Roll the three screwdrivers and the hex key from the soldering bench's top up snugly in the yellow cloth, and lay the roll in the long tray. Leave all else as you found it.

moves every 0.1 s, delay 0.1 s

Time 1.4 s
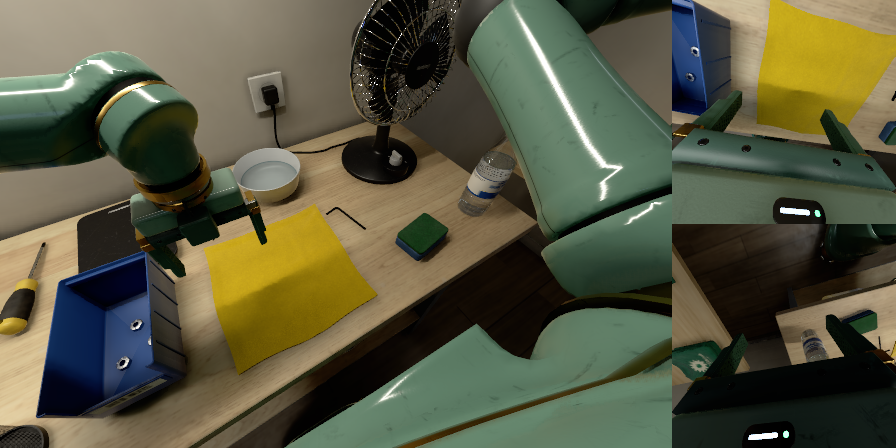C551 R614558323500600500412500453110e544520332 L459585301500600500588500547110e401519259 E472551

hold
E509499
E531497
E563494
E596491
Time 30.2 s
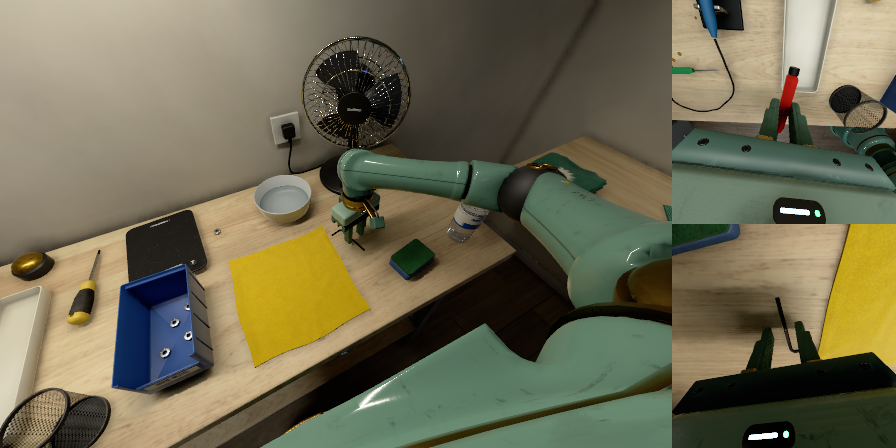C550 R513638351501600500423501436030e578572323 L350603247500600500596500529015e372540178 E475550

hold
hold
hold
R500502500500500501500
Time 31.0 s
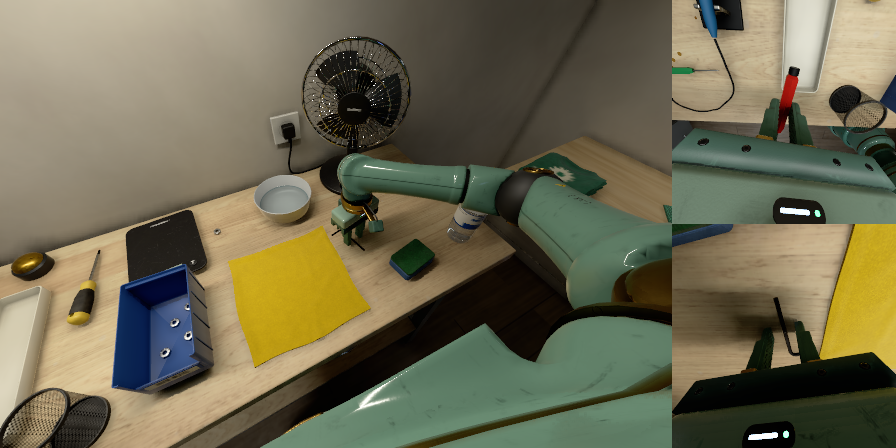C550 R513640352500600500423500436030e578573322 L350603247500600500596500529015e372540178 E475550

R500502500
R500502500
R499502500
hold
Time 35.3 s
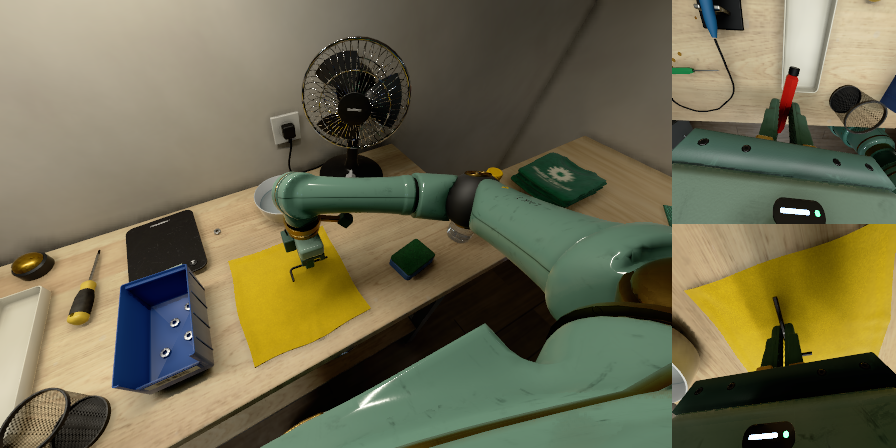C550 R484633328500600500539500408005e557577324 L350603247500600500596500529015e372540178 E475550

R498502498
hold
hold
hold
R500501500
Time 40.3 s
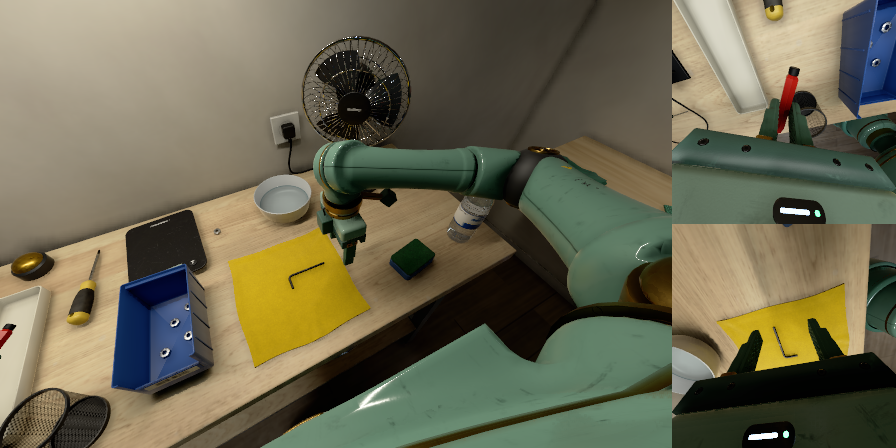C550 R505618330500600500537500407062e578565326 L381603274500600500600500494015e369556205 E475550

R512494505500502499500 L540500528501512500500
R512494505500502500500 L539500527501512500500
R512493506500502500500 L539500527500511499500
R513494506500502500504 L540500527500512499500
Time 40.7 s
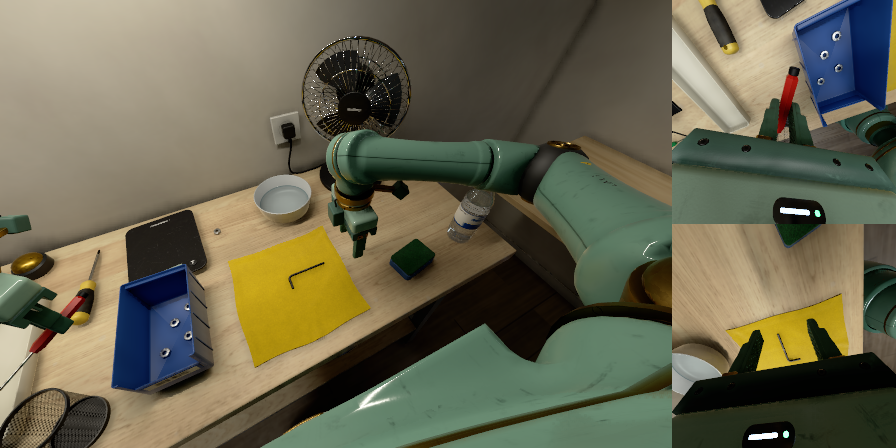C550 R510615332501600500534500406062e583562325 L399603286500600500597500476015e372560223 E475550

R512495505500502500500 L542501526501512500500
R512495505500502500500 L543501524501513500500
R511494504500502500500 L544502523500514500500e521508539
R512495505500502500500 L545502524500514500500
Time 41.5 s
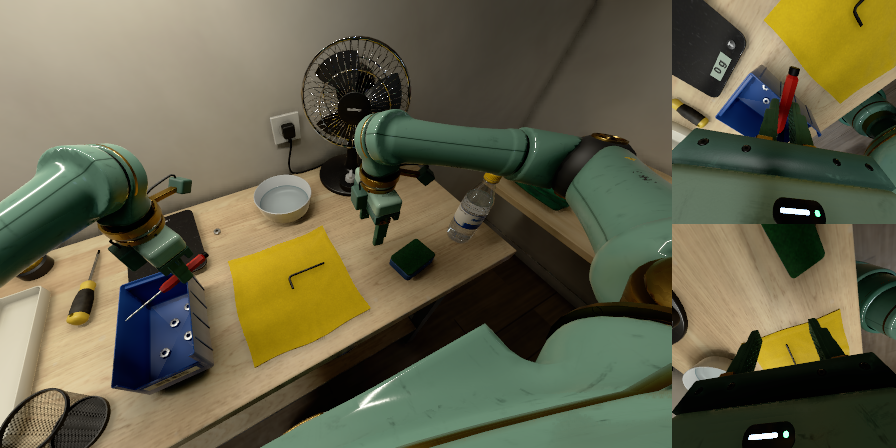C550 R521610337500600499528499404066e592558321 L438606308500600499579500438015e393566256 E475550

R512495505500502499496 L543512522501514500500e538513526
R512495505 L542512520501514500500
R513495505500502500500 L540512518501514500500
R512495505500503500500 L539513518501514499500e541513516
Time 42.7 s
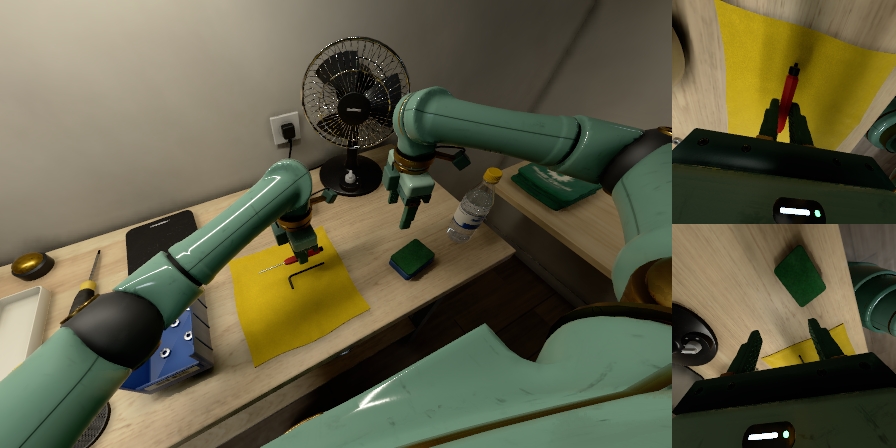C550 R536606344501600500517500401065e602553316 L483629330500600499542499409015e440578273 E475550

L501503500501500500500
hold
hold
L499500500
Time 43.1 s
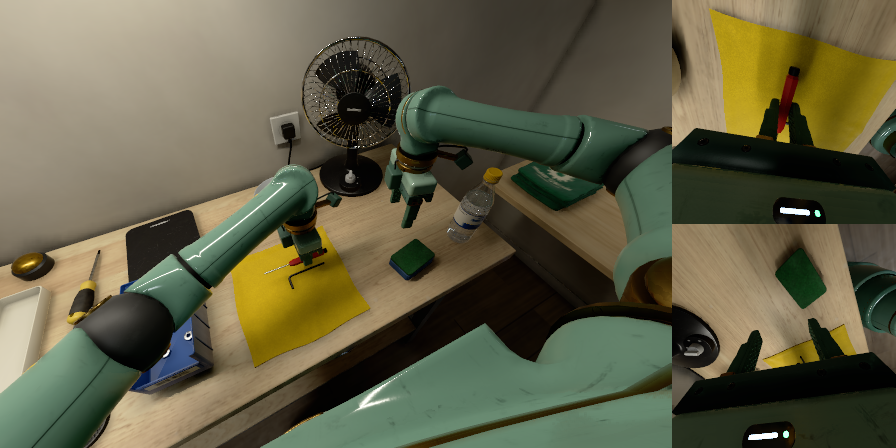C550 R536606344501600500517499401065e603553316 L483631331500600500542500409015e441578272 E475550

hold
L499502500
L499505501
L499508501
L499509501
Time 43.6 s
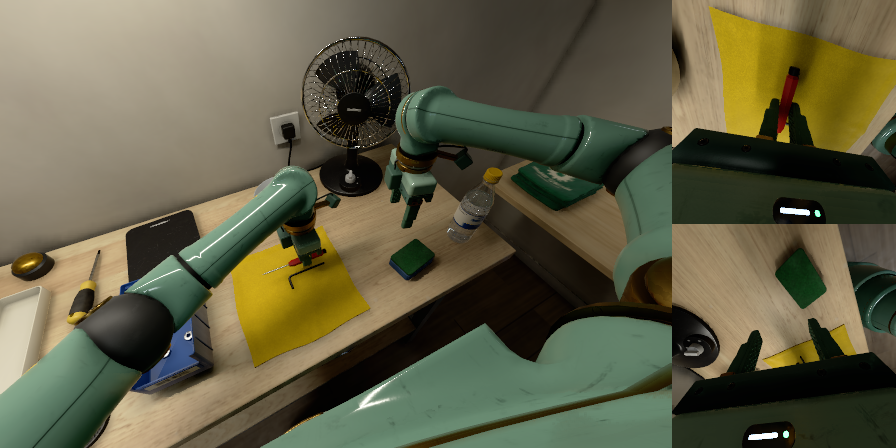C550 R536606344501600500517499401065e603553316 L483633331500600500542500409015e441579272 E475550

L499509500
L500508499
L500507499
L500506500
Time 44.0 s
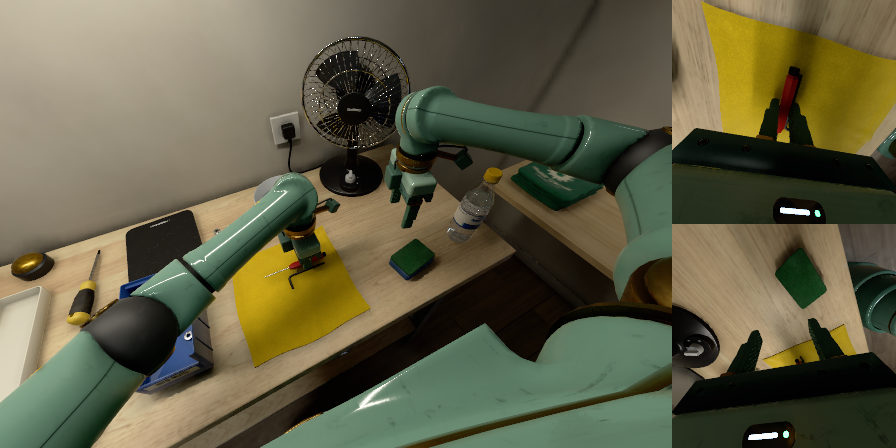C550 R536606344501600500517499401065e603553316 L483637331500600500542500409015e442580271 E475550

L500505500
L500503500
L500501500
L500501499
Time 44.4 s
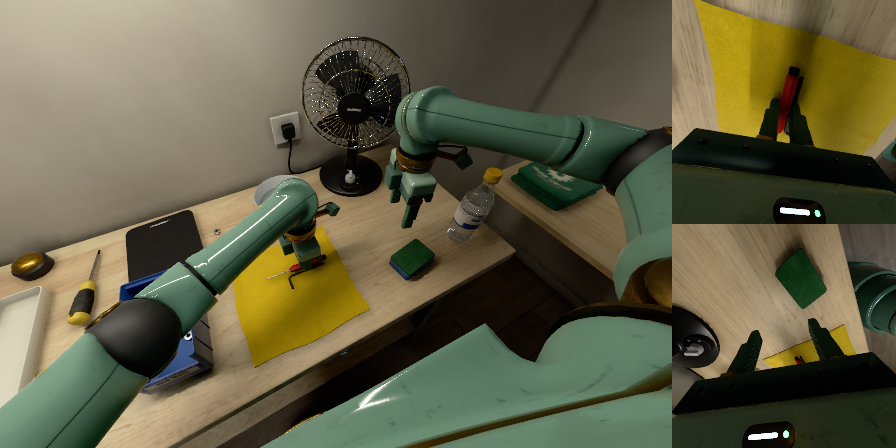C550 R536606344501600500517500401065e603553316 L483639332500600500542500409015e443580271 E475550

hold
hold
hold
hold
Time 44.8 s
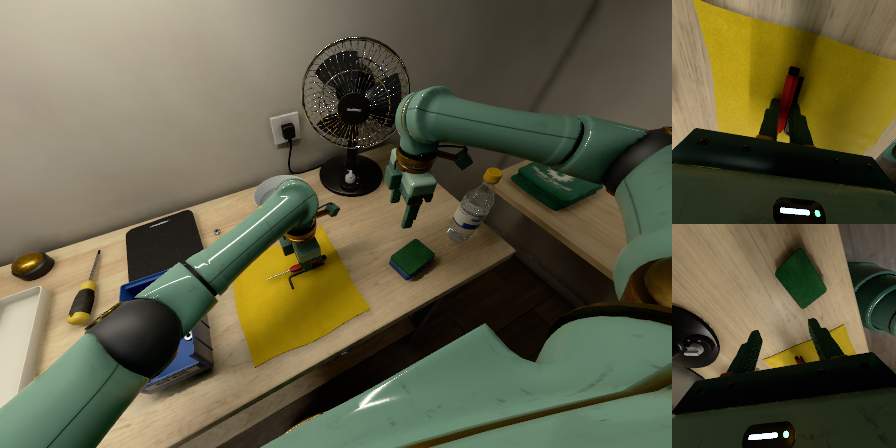C550 R536606344501600500517500401065e603553316 L483639331500600500542500409015e442580271 E475550

L500500500500500500515
L500500500500500500513
hold
hold
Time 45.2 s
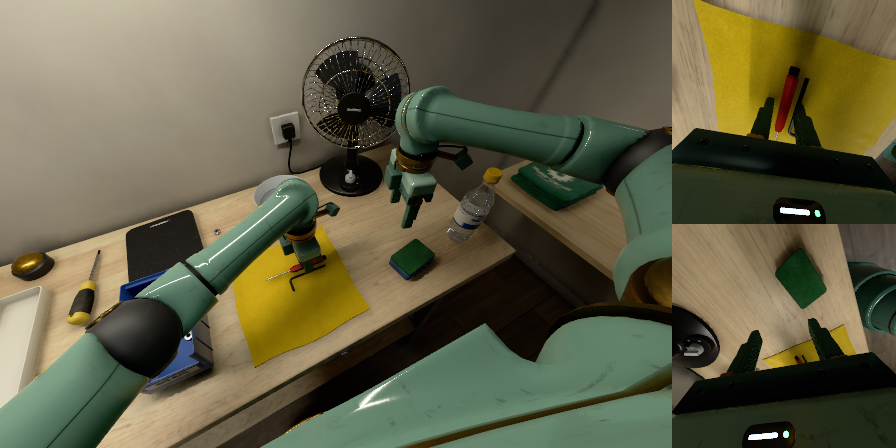C550 R536606344501600500517500401065e603553316 L483639332500600500542500409028e443580271 E475550

hold
hold
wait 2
L500493500
L499484500500500500506
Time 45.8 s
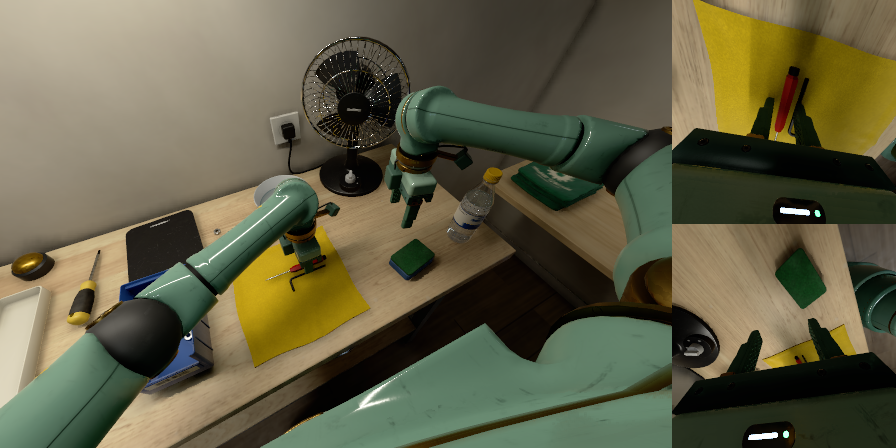C550 R536606344501600500517499401065e603553316 L483638332500600500542500409028e442580271 E475550

L498475499500500500503
L495471497
R500499499 L489471493500500500503
L482473488500500500506
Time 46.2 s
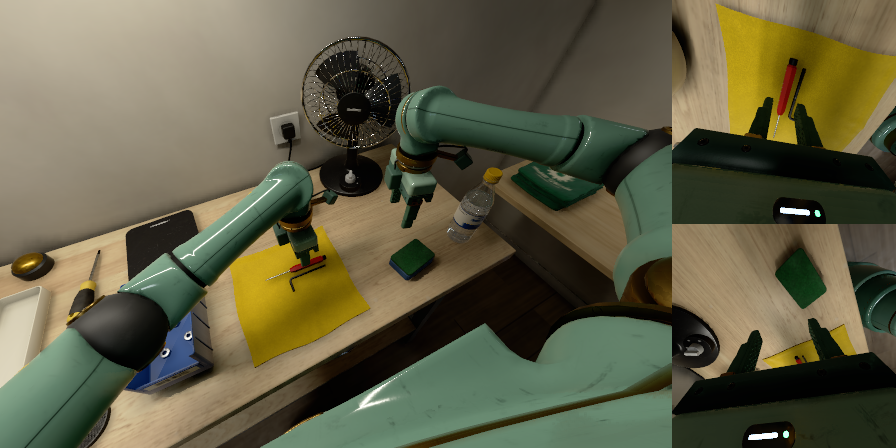C550 R536606344501600500517499401065e602553316 L480626330500600500542500409034e436578272 E475550

L473476483
L467478479499500500503
L463480477
L461483476499500501500e458495485
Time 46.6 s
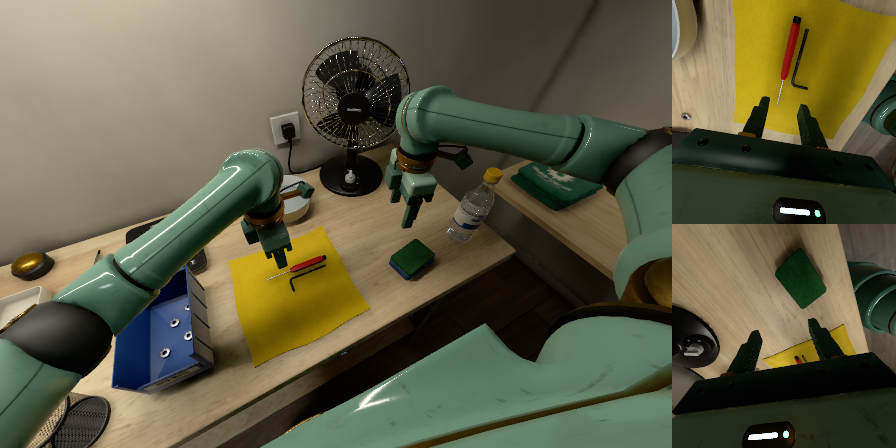C550 R536606344501600500517499401065e603553316 L466616322500600501542501409040e419576268 E475550

L463485477
L466486479
L466487480
L464488479499500500503
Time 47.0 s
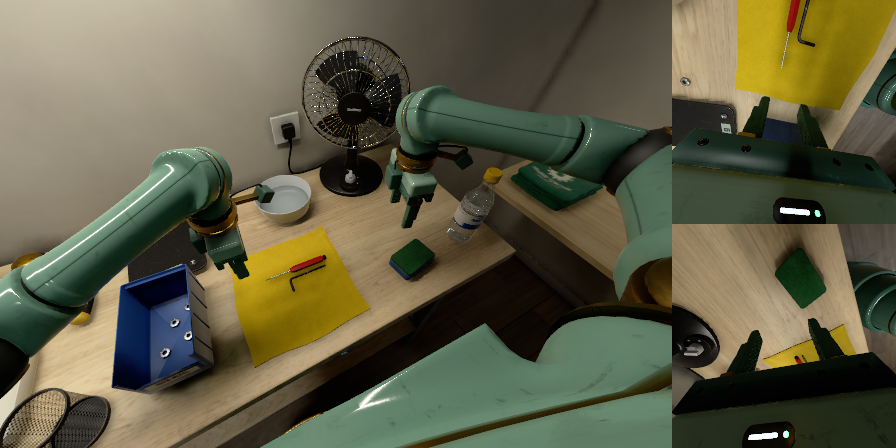C550 R536606344501600500517499401065e603553316 L451610313500600501542501409040e403573261 E475550

L463489478e469493477
L464490478
L465492479
L465494480
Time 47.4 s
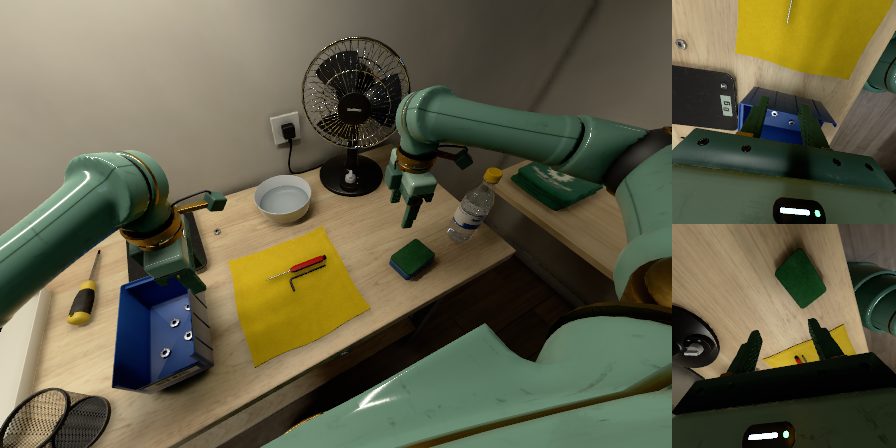C550 R536606344501600500517499401065e603553316 L435606304500600501542501409043e389569250 E475550

L468495481e480498474
L472496483499500500505
L478497487
L484498491
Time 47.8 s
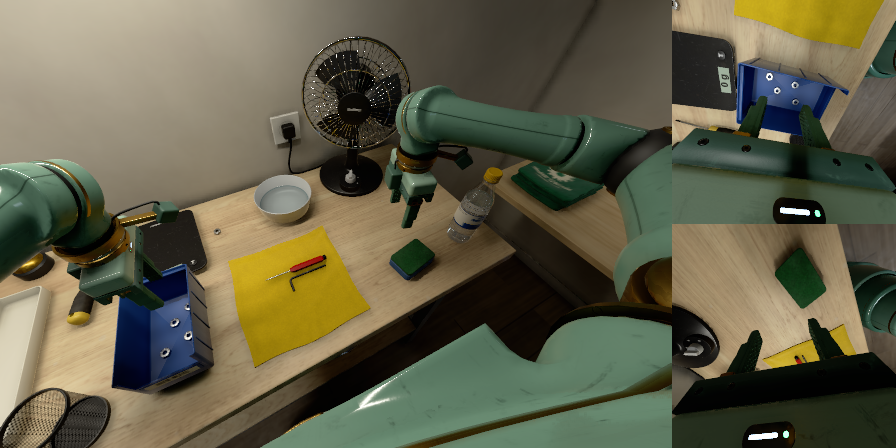C550 R536606344501600500517499401065e603553316 L423604297500600500542500409048e382568240 E475550

L492499495500500500497
hold
hold
hold
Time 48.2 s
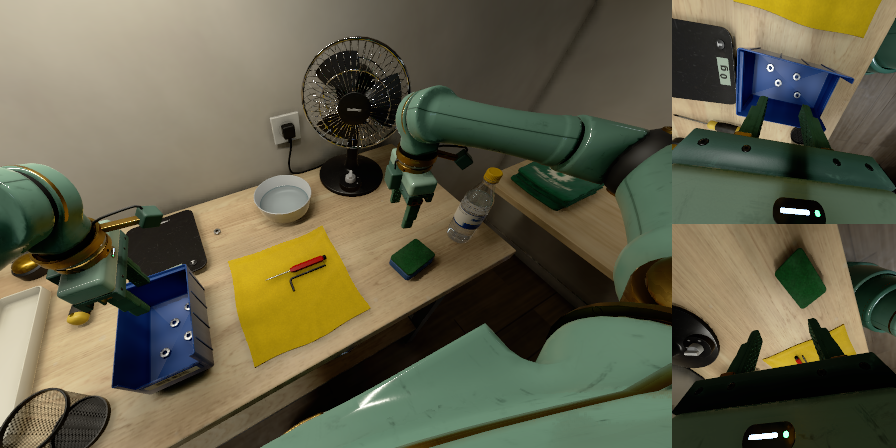C550 R536606344501600500517499401065e603553316 L420604295500600501542500409045e381568238 E475550

hold
hold
B500503500
B500511500
B500522500
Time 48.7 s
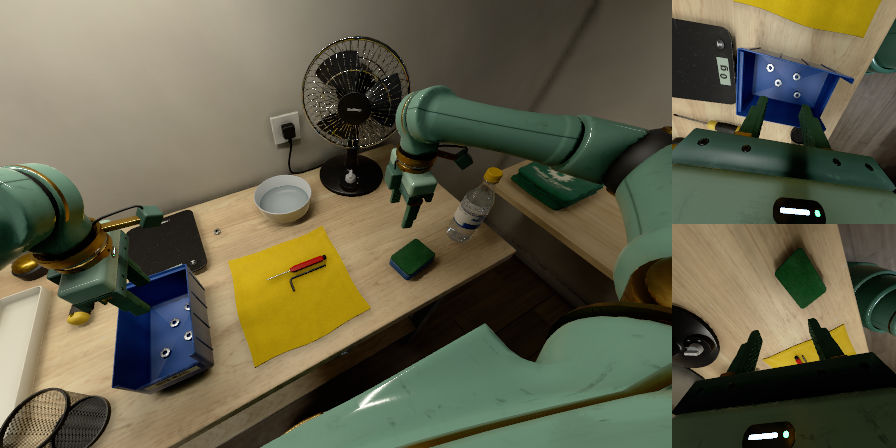C550 R536606344500600500517499401065e601553315 L420604295500600500542500409045e379568237 E475550

B500533500
B500542500
B500548499
B500551499
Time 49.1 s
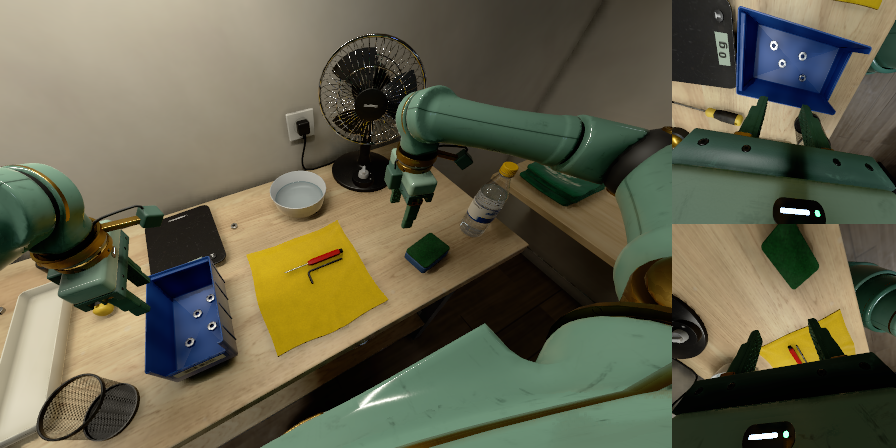C550 R536606344501600500517499401065e600553315 L420604295500600500542500409045e378568237 E475550

B500550500
B500547500
B500541500
B500532500
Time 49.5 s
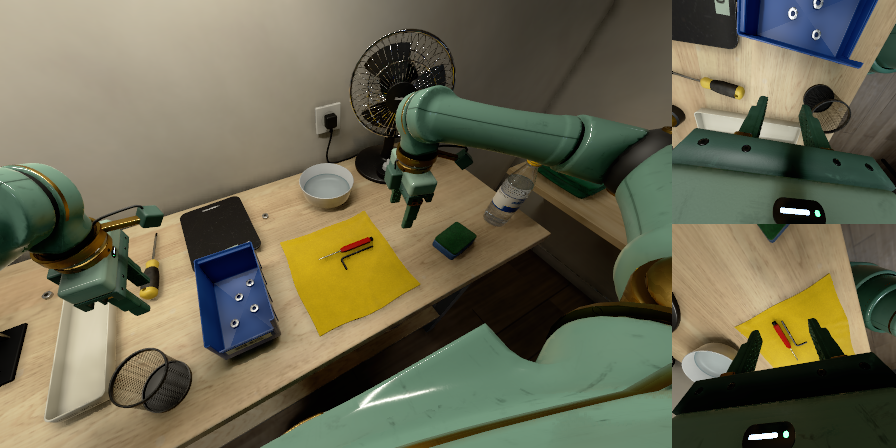C550 R536606344501600500517500401065e601553315 L421604296500600501542500409045e380568237 E475550

B500522500
hold
hold
hold
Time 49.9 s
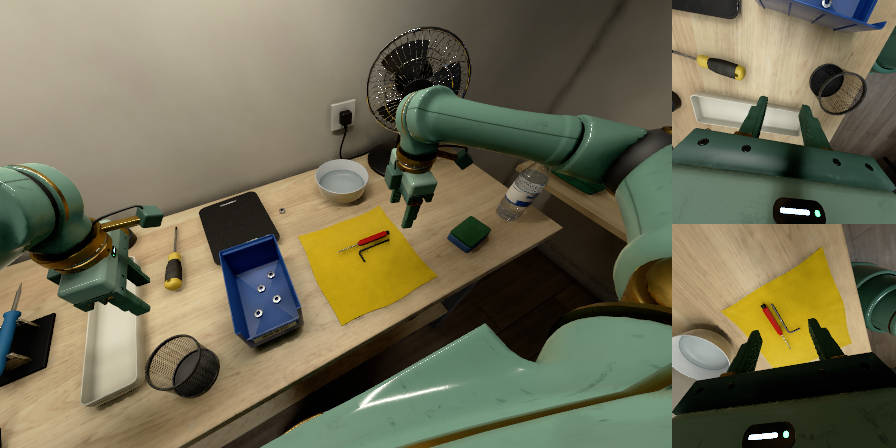C550 R536606344501600500517500401065e603553316 L421604296500600501542500409045e381568238 E475550

hold
hold
hold
hold
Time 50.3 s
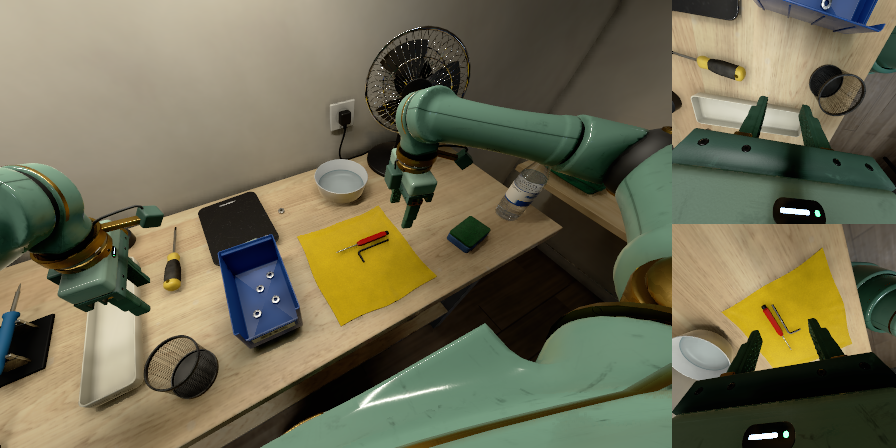C550 R536606344501600500517500401065e603553316 L421604296500600500542500409045e381568238 E475550

hold
hold
hold
hold
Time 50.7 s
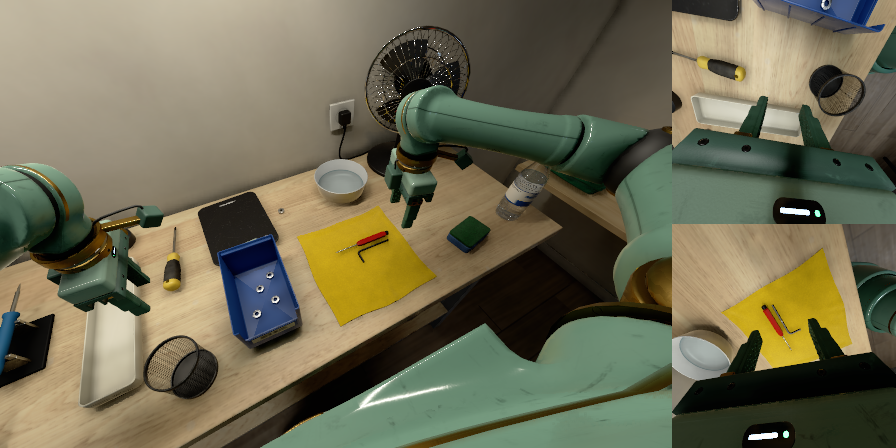C550 R536606344501600500517500401065e603553316 L421604295500600500542500409045e381568238 E475550

R500499500 L500499500
Re500503501 Le497501502
R500499499e501507502 L500499499e495502504
Re501508502 Le494502505
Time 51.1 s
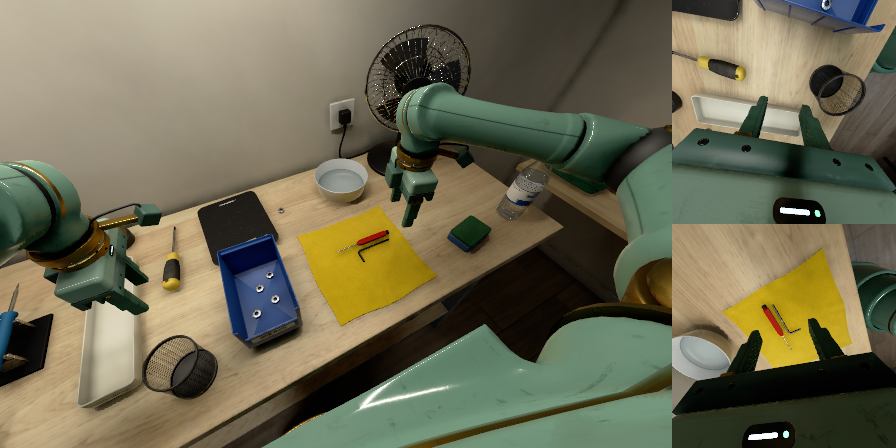C550 R536603343501600500517500401065e603552316 L421601295500600500542500409045e380566238 E475550

R500498500e501508503 L500498500e494501506
Re500510503 Le494502506
Re500511504 Le494503506
Re500511504 Le494503507
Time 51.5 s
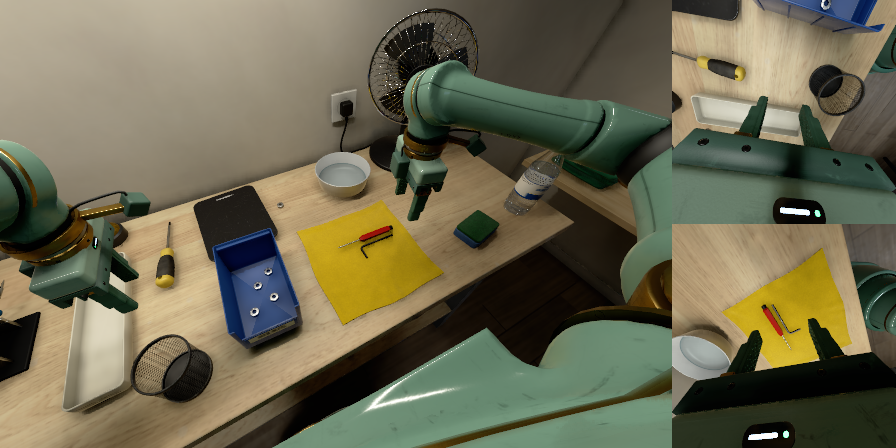C550 R537595341501600500517500401065e604548315 L422593293500600501542501409045e378559238 E475550

Re500512504 Le494503507
Re499512505 Le494503507
Re499511504 Le495502506
R500500499e499510504 Le496502505
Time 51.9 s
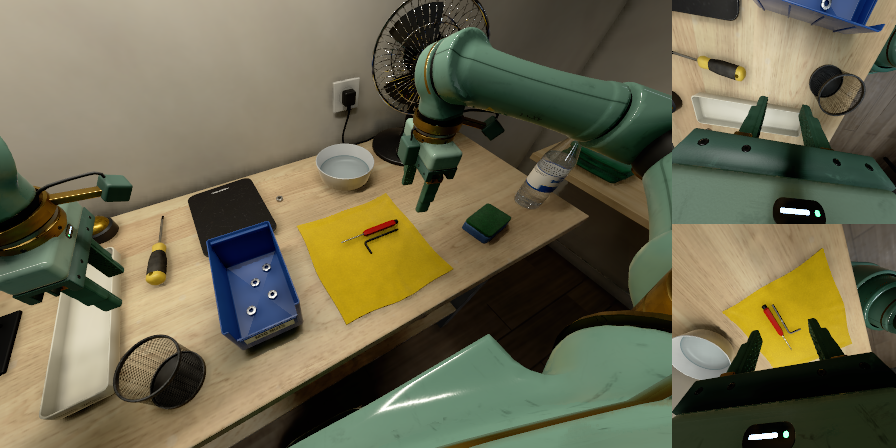C550 R539586338501600500517500401065e606545314 L423584290500600501542501409045e377552238 E475550

Re499508504 Le496502504
Re499507503 L500501500e497503504
R500501500e499506502 L500501500e498502503
hold
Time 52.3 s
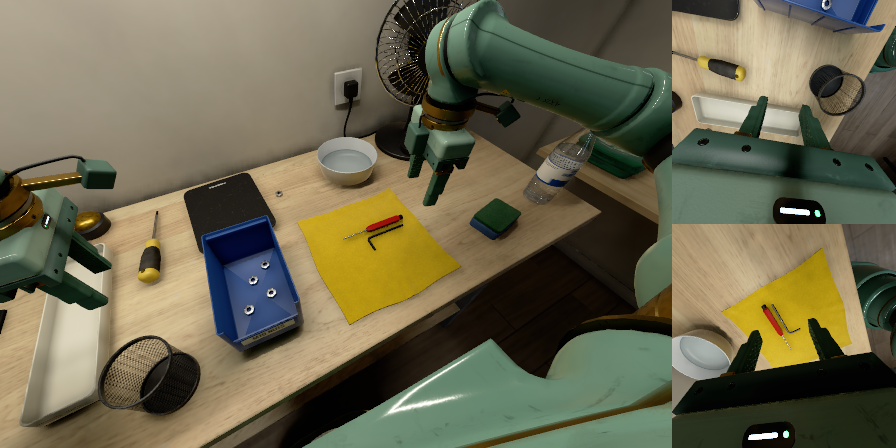C550 R540581336501600500517500401065e606542313 L424579288500600501542500409045e377547238 E475550

hold
hold
hold
hold
R501500501501498499500
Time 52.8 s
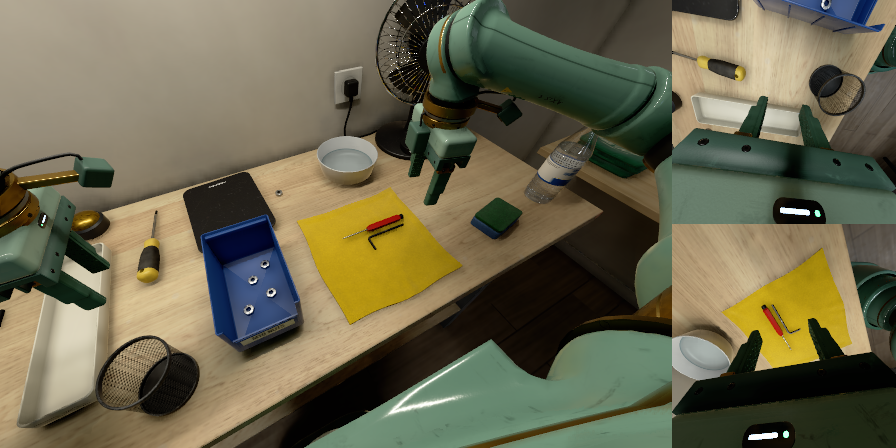C550 R540581336501600500517500401065e606542313 L424579288500600500542500409045e377547238 E475550

R502500502502495497500
R503499504504492496500
R504499506505489495504
R504500508506487494500
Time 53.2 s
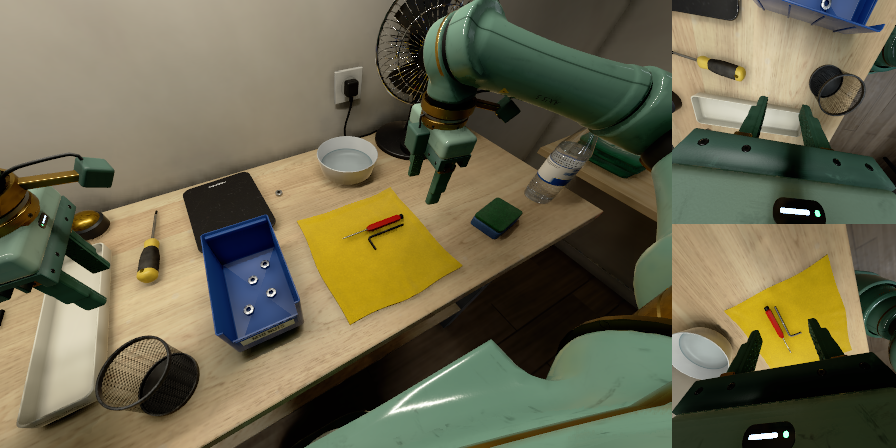C550 R541581338505600504526503403066e605542314 L424579288500600500542500409045e377547238 E475550

R504501510506487493497
R504501511506487493500
R505501513507486493500
R505501515507486493500
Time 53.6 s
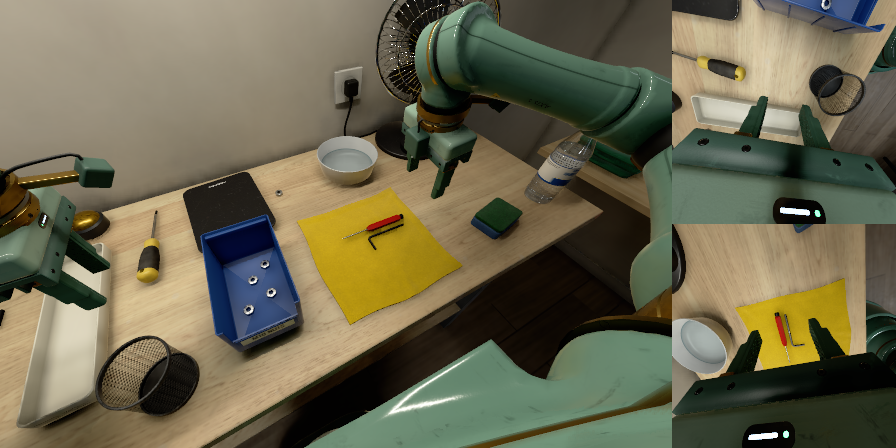C550 R542581343513598515546507411066e604543316 L424579288500600500542500409045e377547238 E475550

R503501516506486493500
R503501517507486493500
R504501516507486493505
R505501517507486493500
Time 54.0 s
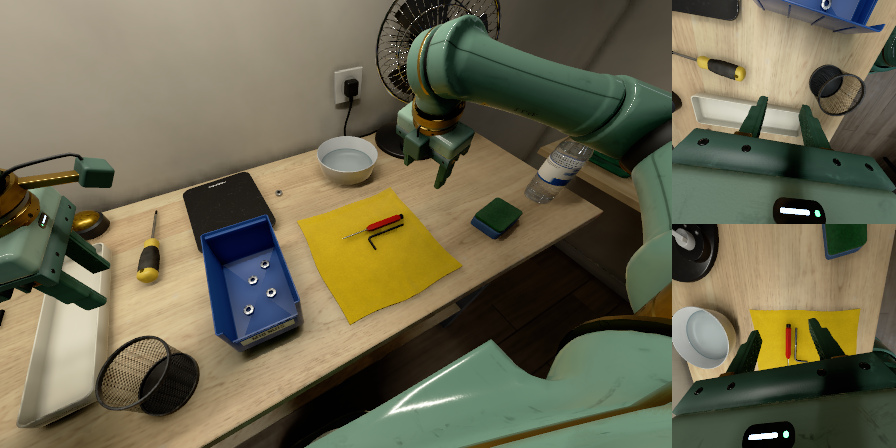C550 R544582350519594528565509425066e602546316 L424579288500600500542500409045e377547238 E475550

R504502519507486494500
R503502519506486494497
R503502519507486493500
R503502519507487493500
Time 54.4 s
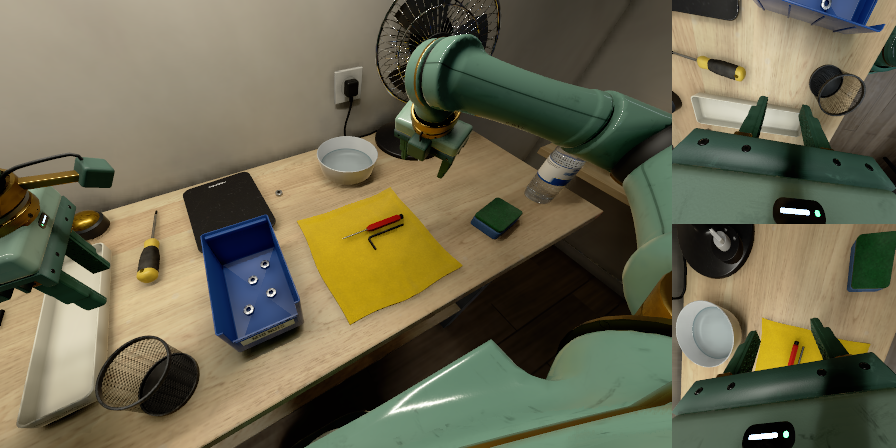C550 R546583358521589541581508441068e602550316 L424579288500600500542500409045e377547238 E475550

R503502520507486493500e501516497
R502503521507486493500
R502503521507486493500
R503501522508487494505
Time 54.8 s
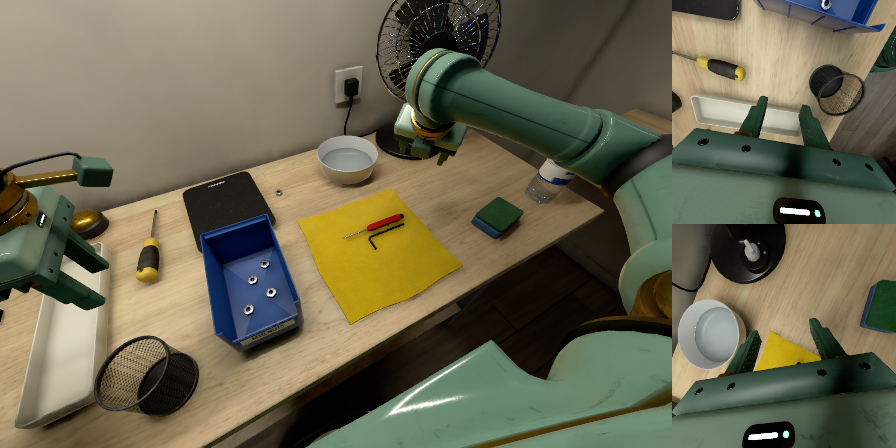C550 R547583367520582554592504460068e603556314 L424578288500600500542500409045e377546238 E475550

R504501522509488494500
R503502525511493494497
R503503528515498495500
R503505529517500496500
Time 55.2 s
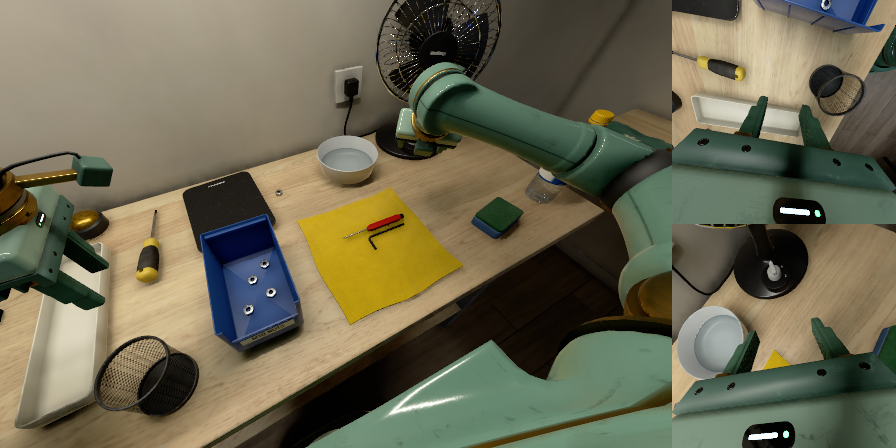C550 R548584378519571568596499474070e603560313 L424578288500600500542500409045e377546238 E475550

R504506529517501496500
R503505530517501496500
R502504532517501496500
R503505532517501496500
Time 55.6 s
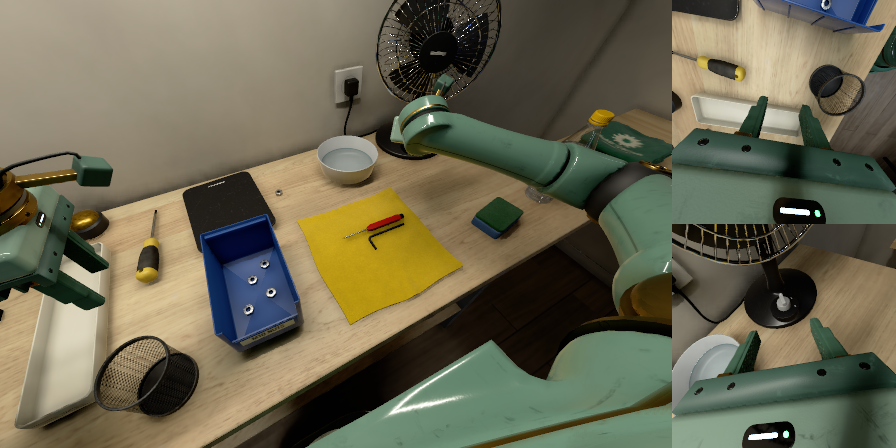C550 R550587392525551583596499472070e600565313 L424578288500600500542500409045e377546238 E475550

R504505531517500496500
R505505527515500496500
R505506523512500497500
R502505518510500498500
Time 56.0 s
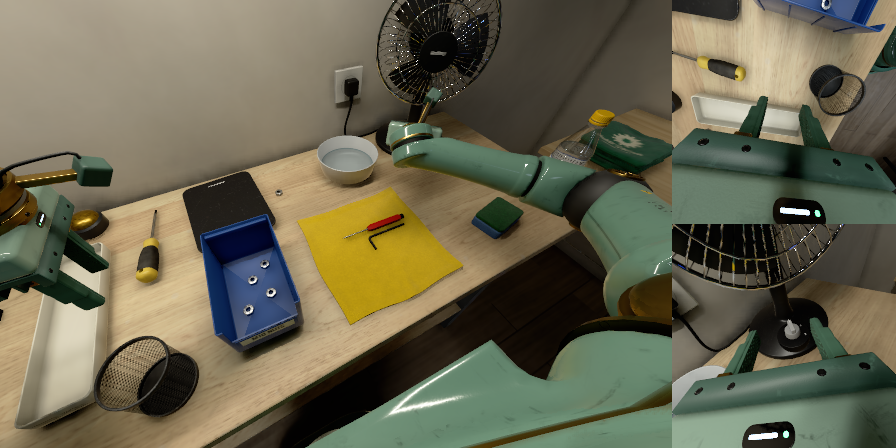C550 R552589405528529591596499471070e596569314 L424578288500600500542500409045e377546238 E475550

R500503513507500499500
R499502506
hold
hold
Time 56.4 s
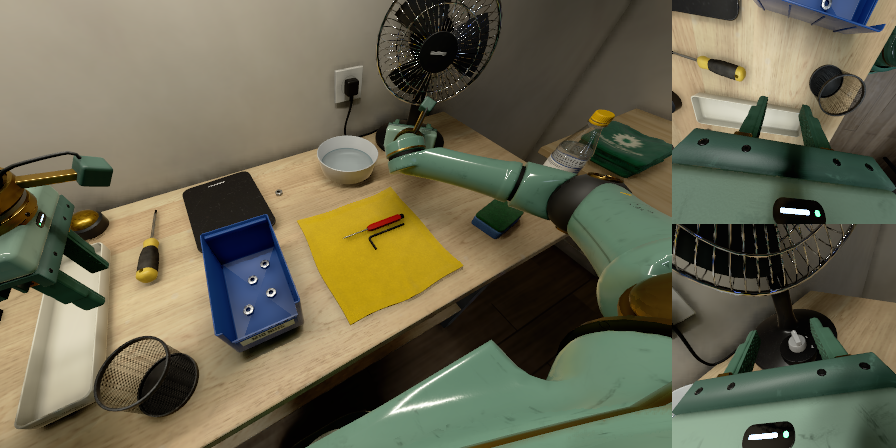C550 R552591410529521593596499471070e594570315 L424578288500600500542500409045e377546238 E475550

hold
hold
R501500501
R501500504501501500500
R501501505
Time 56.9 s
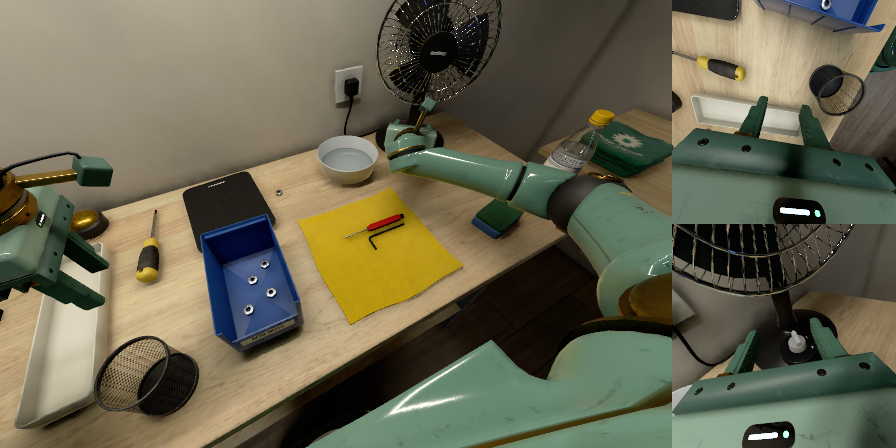C550 R553591411529521593595500470070e593570315 L424578288500600500542500409045e377546238 E475550

R501501505
R501501505
R501501505
R502501505
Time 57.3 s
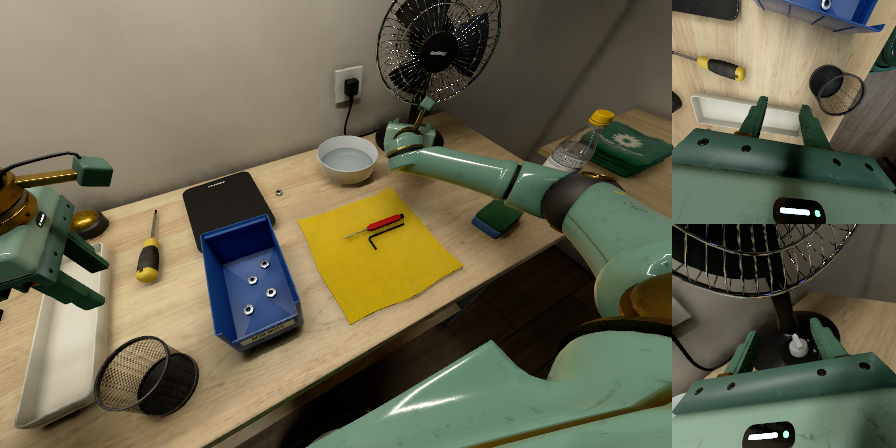C550 R553592413529520593595500470070e592570316 L424578288500600500542500409045e377546238 E475550

R502501505
R501501505
R501501505
R501500505
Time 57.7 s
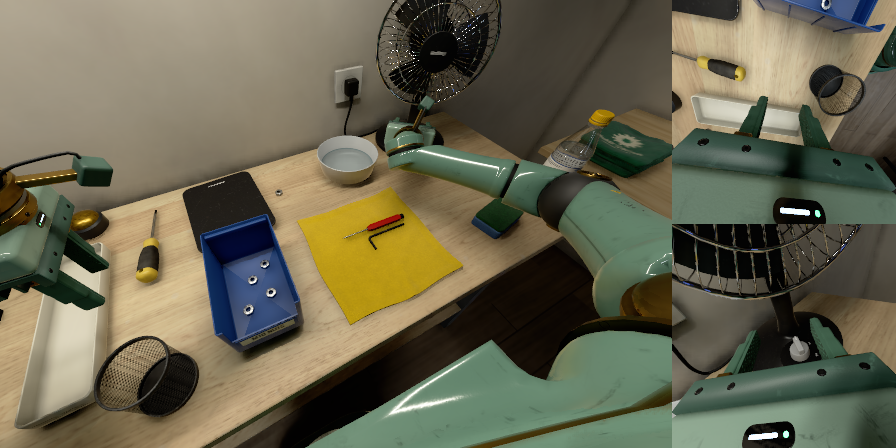C550 R554593416529520593595500470070e591570316 L424578288500600500542500409045e377546238 E475550

R502500505
R501500504500501500500
R501501504
R501501504
